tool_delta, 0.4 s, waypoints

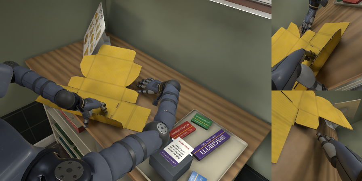R 113 791 861, 8 94 34, -74 -17 65, 29, tips 56 104 74, 27 144 97, 4 153 102, -18 144 97, -40 123 85. L -166 759 665, 3 100 3, -69 4 -72, 96, tips 15 12 123, 21 -105 124, 4 -106 125, -12 -107 122, -28 -105 102. Base. Camera 1653, 2 66 75, 100 -3 0

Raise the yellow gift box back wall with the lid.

R511545511499500498499t501500499i500499499m500500500r499500500l500500500 L499501513493500500500t500500500i500500500m501500502r500500500l500500501 B500500500
